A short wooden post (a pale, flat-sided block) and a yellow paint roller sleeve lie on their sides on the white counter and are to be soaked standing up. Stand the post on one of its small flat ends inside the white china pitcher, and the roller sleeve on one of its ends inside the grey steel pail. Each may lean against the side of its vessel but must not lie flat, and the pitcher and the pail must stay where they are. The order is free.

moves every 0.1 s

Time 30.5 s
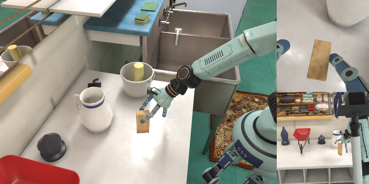C544 R503674399433574495518522596111t500439648i513513655m402556626e611573386

Rt500509501
Rt500508501
Rt500508501
Rt500506501
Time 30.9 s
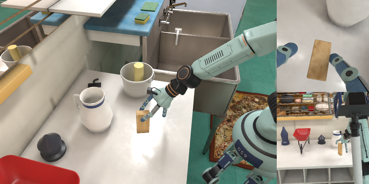C544 R503674399433574495518522596105t500449650i513513655m402556626e611573386

Rt500506501
Rt500506501
Rt500506501
Rt500507501
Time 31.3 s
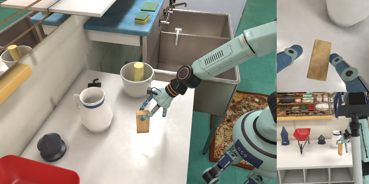C544 R503674399433574495518522596100t500457651i513513655m402556626e611573386

Rt500507500
Rt500508500
Rt500508500
Rt500508500
